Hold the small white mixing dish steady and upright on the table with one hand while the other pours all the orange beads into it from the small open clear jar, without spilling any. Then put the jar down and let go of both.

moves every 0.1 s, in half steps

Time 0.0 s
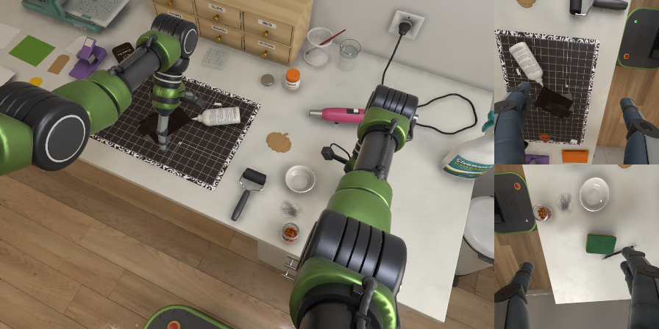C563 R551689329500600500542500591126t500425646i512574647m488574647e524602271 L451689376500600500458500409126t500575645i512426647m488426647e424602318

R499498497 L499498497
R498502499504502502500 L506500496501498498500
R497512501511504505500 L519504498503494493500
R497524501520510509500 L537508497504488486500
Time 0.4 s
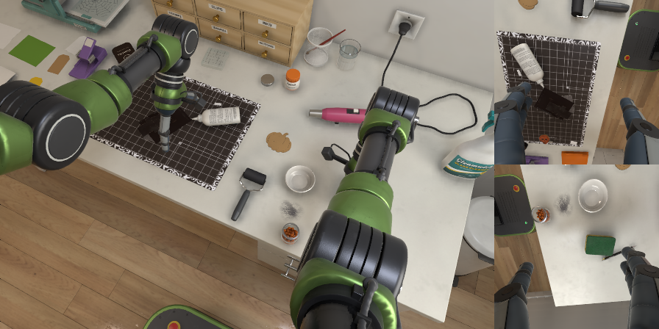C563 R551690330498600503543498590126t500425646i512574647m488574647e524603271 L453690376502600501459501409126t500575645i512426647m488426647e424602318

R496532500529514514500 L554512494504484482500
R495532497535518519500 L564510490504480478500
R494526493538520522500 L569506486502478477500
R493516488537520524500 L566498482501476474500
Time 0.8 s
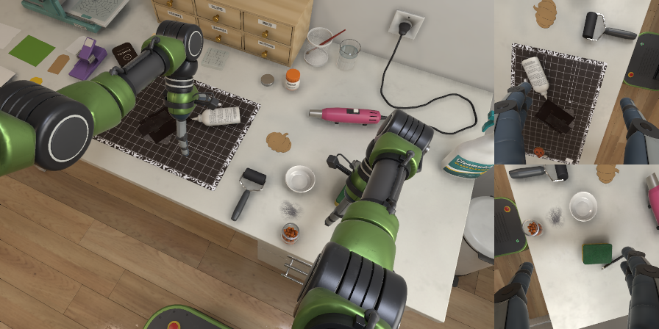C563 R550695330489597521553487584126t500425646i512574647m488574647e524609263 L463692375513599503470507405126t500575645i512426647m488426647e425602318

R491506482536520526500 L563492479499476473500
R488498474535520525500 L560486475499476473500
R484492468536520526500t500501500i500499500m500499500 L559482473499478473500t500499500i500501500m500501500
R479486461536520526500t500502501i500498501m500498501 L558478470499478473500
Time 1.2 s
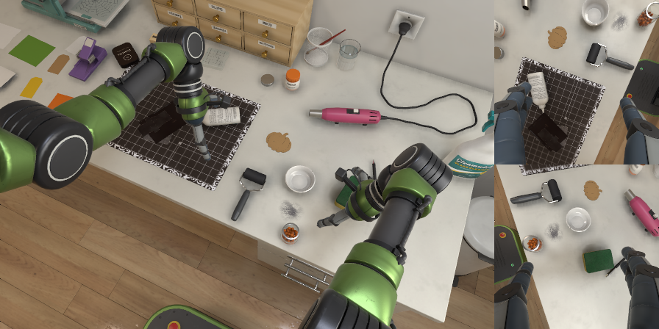C563 R548695327480589542564480574126t500426646i512573647m488573647e523617250 L474690372526596506484510402126t500575646i512427647m488427647e424606313

R476482458536520528500t500508503i500494502m500494502 L556474466499478473500
R473480454533520529500t500504500i500496500m500496500 L554472466499478473500t500497501i500502501m500502501
R471478453533520529500 L555470464499478473500t500494503i500505502m500505502
R468478452533520529500t500500498i500499499m500499499 L555470464499478473500t500497501i500502501m500502501
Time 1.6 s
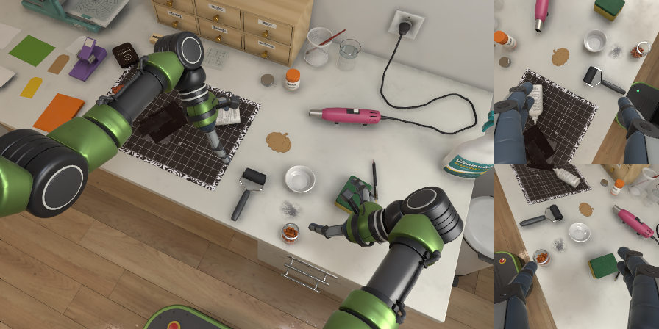C563 R544692320473575560575478562121t500431646i512568647m488568647e517624236 L483685366539592509498511401124t500571647i512429648m488429648e421613305

R467476449534520527500t500502499i500498499m500498499 L555470464499478475500t500493502i500506502m500506502
R467476449534520527500t500504499i500497499m500497499 L554468466499478475500t500502499i500499499m500499499
R467476447533520529500t500505500i500496500m500496500 L552468465499478475500t500493502i500506502m500506502
R467476449533522529500t500504500i500496500m500496500 L553470463499478473500t500501498i500499498m500499498
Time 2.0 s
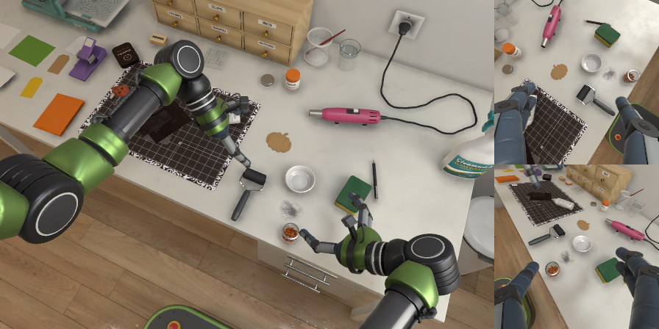C563 R538688312470559575585480549113t500435646i512565647m488565647e509628224 L492680361549586514512510401118t500567648i512432649m488432649e419617298

R467476449531522528500t500505500i500494500m500494500 L553470463501476474500t500498500i500501500m500501500
R467474449532522526500t500505500i500495500m500495500 L554470466501476474500t500492501i500506501m500506501
R467472447534522527500t500505500i500495500m500495500 L552470465501478474500t500501499i500498499m500498499
R464472445534522527500t500505500i500496500m500496500 L552470465499478473500t500496501i500504501m500504501
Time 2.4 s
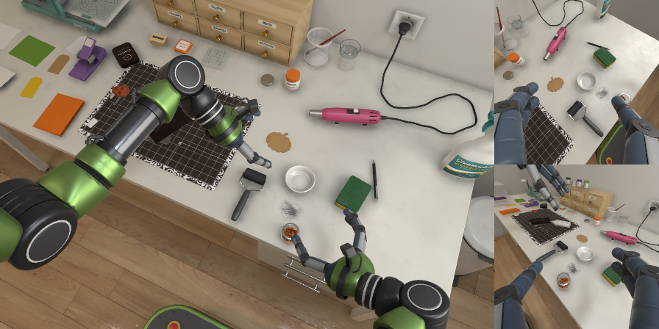C563 R533683304473540588593486535102t500440646i512559647m488559647e500629214 L502675356558578522526508404112t500564648i512434648m488434648e417621290

R464472445534522527500t500505500i500495500m500496500 L551470462499478473500t500504497i500498498m500498498
R465474448530522525500t500505500i500495500m500495500 L550470464500478476500t500498500i500502500m500502500
R467476453527520522500t500505500i500495500m500495500 L544474468499480478500t500486502i500510502m500510502
R471480462523516517500i500496500m500495500 L537476473500484480500t500499500i500501500m500501500
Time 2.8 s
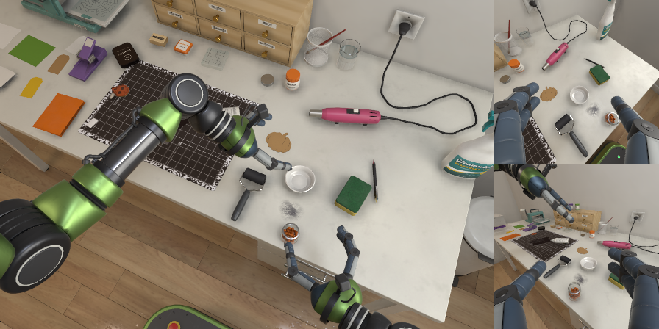C563 R528679297480521596597495522090t500446646i512553647m488554647e490629208 L510671350565570529538503407102t500558648i512439649m488439649e415624283

R477484469519512516500t500504500i500497500 L528480478499488484500t500491501i500507501m500507501
R483488479515508511500t500511500i500492500m500492500 L518486484499492488500t500509497i500493498m500493498
R489492486509506509500t500503500i500498500m500498500 L511490490499494493500t500500499i500500499m500500499
R492494489t500498500i500501500m500501500 L508494493t500509498i500495498m500495498
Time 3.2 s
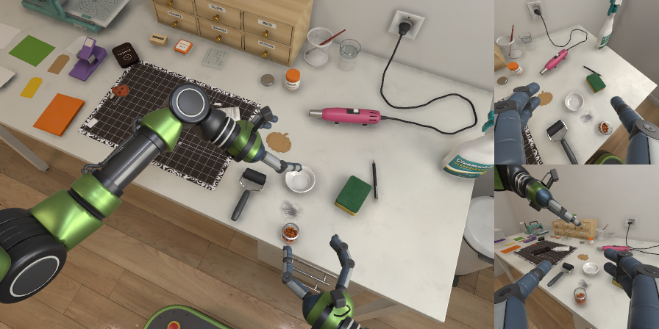C563 R526677293483513598599499517079t500453646i512548647m488548647e486629206 L513669348568567532542500409106t500561647i512438648m488438648e414625280

Ri500503500m500503500
R497498496
hold
hold
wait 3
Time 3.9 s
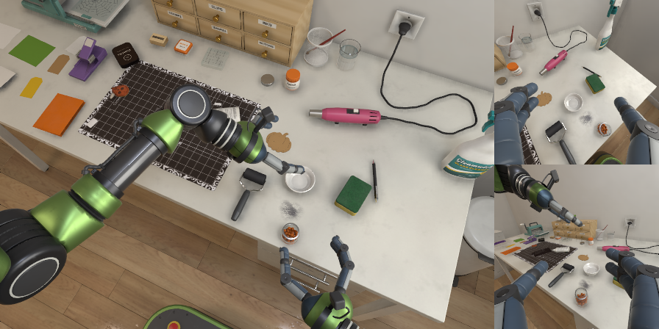C563 R526676293484512598599500517086t500448646i512551647m488551647e485629205 L514668348568566532543500410114t500566646i512435647m488435647e414625279

R497498496 L496498498
hold
hold
R498498499
R498498499
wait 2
R498502499 L498502499
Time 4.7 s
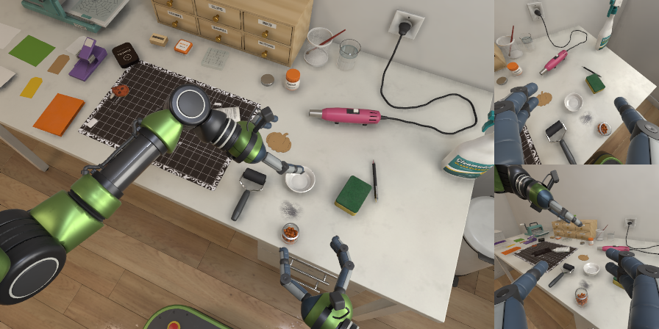C563 R525676293484512598599500517086t500448646i512551647m488551647e485629205 L514668348568566532543500410114t500566646i512435647m488435647e413625279

R498510499e502512501 L498510499e500512500
R498524499e502526501 L498524499e500526500
R499540497e500542500 L499540497e500542500
R499554497e504552502 L499554497e500552500
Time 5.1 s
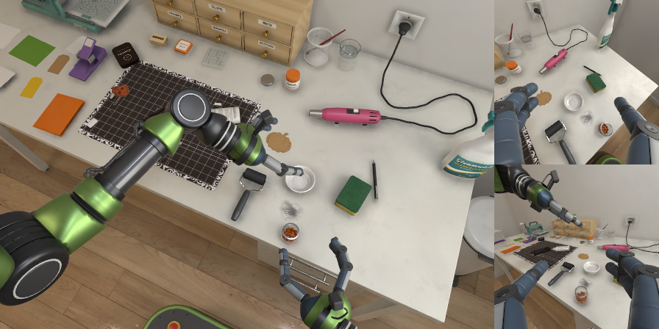C563 R525680293484512598599500517086t500448646i512551647m488551647e485632205 L514672348568566532543500410114t500566646i512435647m488435647e413628279

R499566497e507556503 L499566497e500556500
R498564499e505558503 L498564499e500556500
R498560499e504556502 L498560499e500556500
R498556499e502556501 L498554499e500556500
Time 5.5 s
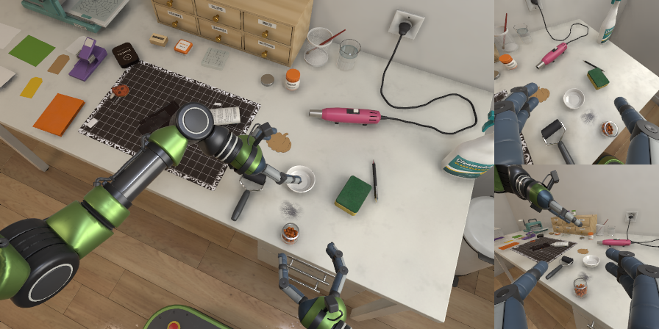C563 R525690293484512598599500517086t500448646i512551647m488551647e486641206 L514682348568566532543500410114t500566646i512435647m488435647e414637279

R498556499e502556501 L496554498e500556500
R498556499e502556501 L496554498e500556500
R498552499e500556500 L498552499e500556500
R498554499e500556500 L498554499e500556500
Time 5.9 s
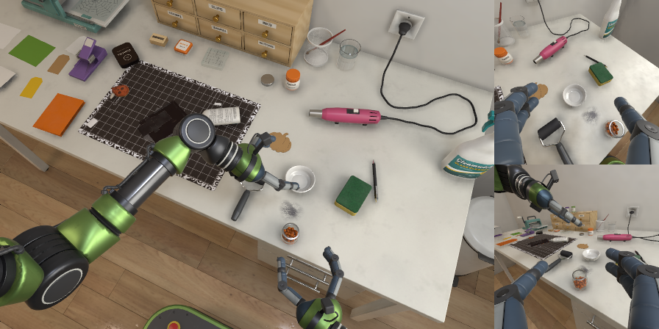C563 R525699293484512598599500517086t500448646i512551647m488551647e486650206 L513691348568566532543500410114t500566646i512435647m488435647e413647279

R499554497e500556500 L499554497e500556500
R499554497e500556500 L499554497e500556500
R499552497e500556500 L499554497e500556500
R498554499e500556500 L498554499e500556500
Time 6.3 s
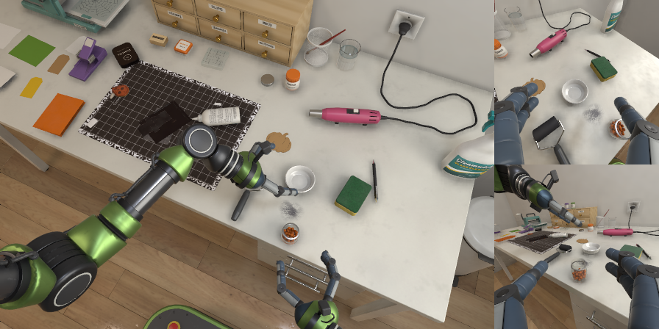C563 R526708293484512598599500517086t500448646i512551647m488551647e486659206 L514700348568566532543500410114t500566646i512435647m488435647e413656279

R498554499e500556500 L498554499e500556500
R498552499e498556499 L498550499e500556500
R498542499e495556497 L498542499e500556500
R498530499e495542497 L498530499e500544500
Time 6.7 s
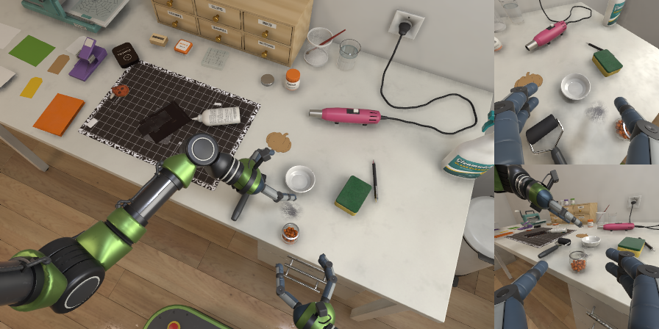C563 R525717293484512598599500517086t500448646i512551647m488551647e485668205 L513709348568566532543500410114t500566646i512435647m488435647e413665279

hold
hold
hold
hold
R496510514 L511514505501498498500
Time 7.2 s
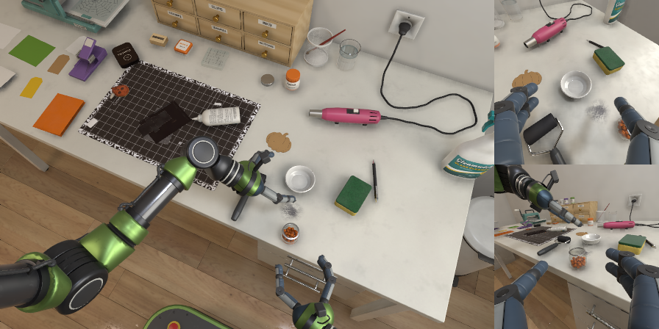C563 R525719293484512598599500517086t500448646i512551647m488551647e485671205 L513711348568566532543500410114t500566646i512435647m488435647e413668279

R494518532 L524530511
R490530555 L540552519
R489536570 L549564523500496500500
R489538575 L551570524500496500500
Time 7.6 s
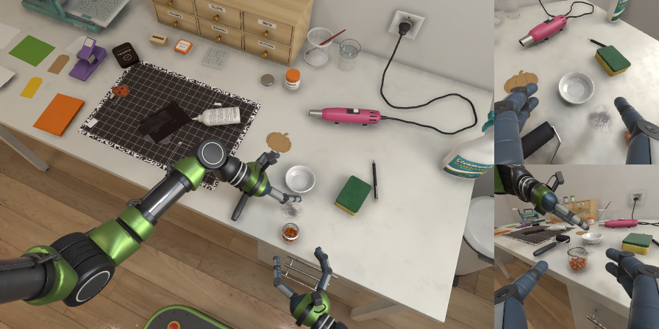C563 R524723300484512598599500517086t500448646i512551647m488551647e489672207 L519717351568566533544500410114t500566646i512435647m488435647e418666283

R487538569 L549566523
R488532558 L542556520
R489526548 L534544516
R491518538500500500500 L524532511
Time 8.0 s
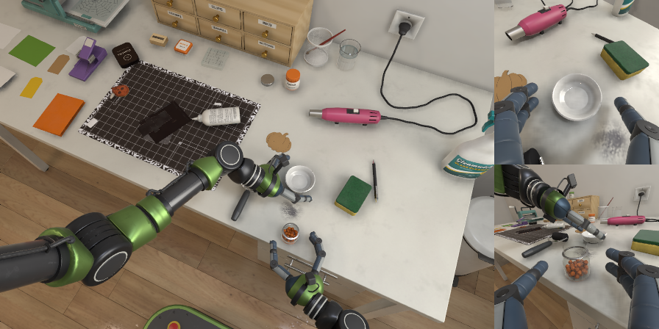C563 R523728311484512598599500517086t500448646i512551647m488551647e496672212 L526727354567566534545500411114t500566646i512435647m488435647e426661291

R493514528t500504500i500496500m500496500 L518524509t500497500i500504500m500504500
R496508518t500512500i500488500m500488500 L511516505t500489500i500512500m500512500
R498506510 L507508503
R497502505t500512500i500488500m500488500 Lt500490500i500511500m500511500
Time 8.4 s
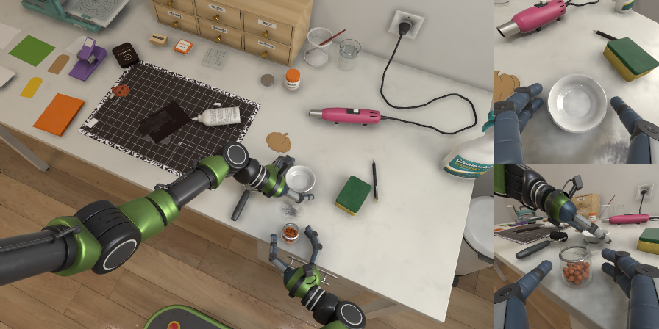C563 R522730315483512598599500517069t500457646i512542647m488542647e499672214 L529731356567566534545500411097t500558646i512444647m488444647e430657295

Rt500512500i500488500m500488500 L501500498t500490500i500511500m500511500
Rt500512500i500488500m500488500 Lt500489500i500512500m500512500
Rt500512500i500488500m500488500 Lt500489500i500512500m500512500
Rt500511500i500488500m500488500 L498498499t500489500i500500499m500505500
